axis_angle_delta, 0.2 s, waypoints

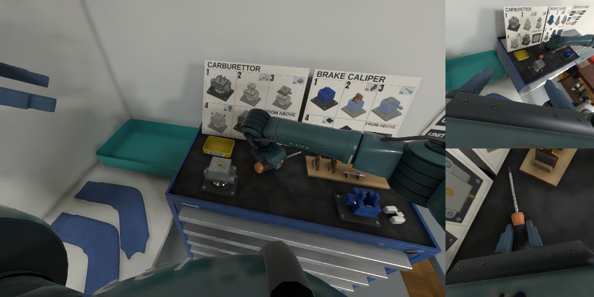R 545 -37 19, 33 -34 -88, -74 -67 -1, 28. L 318 390 323, 64 -49 -59, -59 -81 4, 110. Base. Head 15 44. Camera 109 21 473, 69 18 -70, 25 -97 0

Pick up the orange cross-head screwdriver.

right position: 0.0 0.0 0.1; rotation: -0.13 0.67 -0.73 0.7; gripper: 0.0
left position: 0.0 0.0 -0.1
base: 0.0 0.0 0.0
head: 0.7 -0.5
